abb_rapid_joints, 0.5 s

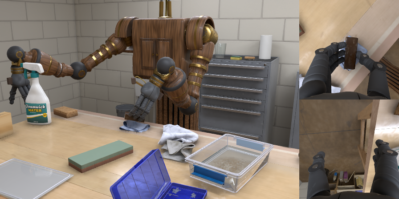R joints 51 23 62 16 -115 -102, 661 -453 60, 0 0 -100, 0 100 0, 126, tips 0 -75 145, 23 74 147, 0 74 147, -23 74 147. L joints 18 -3 119 22 -111 49, 556 132 62, 38 -40 -84, -79 -60 -7, 26, tips 0 26 144, 23 -16 147, 0 -17 147, -23 -17 146. Torso joints 747. Camera 1570 800 436, -83 -49 -25, -51 86 -1
T_ROB_R: MoveAbsJ [51.2,23.3,62.1,15.9,-114.8,-101.8], vmax, fine, tool0;
T_ROB_R: g_MoveTo 126.1;
T_ROB_R: Set_thumb [0.0,-75.3,145.1];
T_ROB_R: Set_index [23.0,73.6,146.7];
T_ROB_R: Set_middle [0.0,73.6,146.7];
T_ROB_R: Set_ring [-23.0,73.6,146.7];
T_ROB_L: MoveAbsJ [18.3,-3.3,118.7,21.6,-111.4,48.9], vmax, fine, tool0;
T_ROB_L: g_MoveTo 25.6;
T_ROB_L: Set_thumb [0.0,25.8,144.0];
T_ROB_L: Set_index [23.0,-16.1,146.8];
T_ROB_L: Set_middle [0.0,-17.4,146.6];
T_ROB_L: Set_ring [-23.0,-17.3,146.2];
Set_torso [746.7];

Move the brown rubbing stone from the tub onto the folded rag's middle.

T_ROB_R: MoveAbsJ [51.3,23.3,62.0,15.8,-114.8,-101.8], vmax, fine, tool0;
T_ROB_L: MoveAbsJ [18.0,-4.9,116.0,17.0,-111.9,45.9], vmax, fine, tool0;
T_ROB_L: g_MoveTo 10.7;
T_ROB_L: Set_thumb [0.0,6.0,137.0];
T_ROB_L: Set_index [23.0,-4.5,142.6];
T_ROB_L: Set_middle [0.0,-6.8,142.5];
T_ROB_L: Set_ring [-23.0,-6.7,142.3];
